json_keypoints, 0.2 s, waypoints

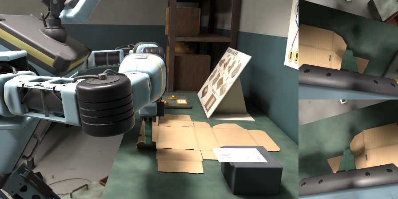R 427 -142 915, 0 -1 -100, 6 100 -1, 0. L 444 173 916, 1 1 -100, 5 100 1, 0. Base. Camera 422 -941 1253, 1 97 -26, 100 0 1
{"right": {"points": [426.9, -141.1, 1034.5, 426.8, -152.4, 914.6, 428.0, -132.4, 914.4]}, "left": {"points": [443.7, 171.1, 1035.6, 444.8, 182.6, 915.7, 443.8, 162.6, 915.5]}, "base": [0.0, 0.0, 0.000]}

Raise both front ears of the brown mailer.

{"right": {"points": [427.1, -133.3, 1039.3, 427.0, -137.5, 919.0, 428.1, -117.5, 919.9]}, "left": {"points": [444.1, 162.9, 1039.9, 444.4, 168.1, 919.6, 443.3, 147.9, 920.4]}, "base": [-0.1, 0.0, 0.000]}
